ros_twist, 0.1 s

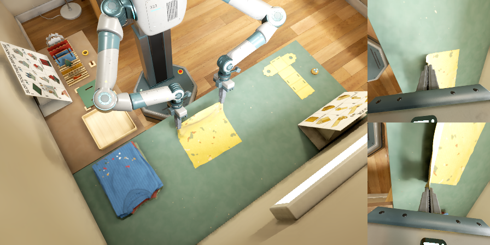R 599 -175 120, 36 -14 -92, 93 12 34, 2. L 579 127 123, 36 -15 -92, 93 10 35, 2. Base. Camera 1029 -388 1452, -31 18 -94, 48 88 1

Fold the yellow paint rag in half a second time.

right_twist: {linear: {x: -0.090, y: -0.003, z: -0.099}, angular: {x: -0.04, y: -0.15, z: -0.01}}
right_gripper: {position: 0.004}
left_twist: {linear: {x: -0.092, y: -0.010, z: -0.092}, angular: {x: 0.02, y: -0.15, z: 0.02}}
left_gripper: {position: 0.000}
cmd_vel: {linear: {x: 0.000, y: 0.000}, angular: {z: 0.00}}
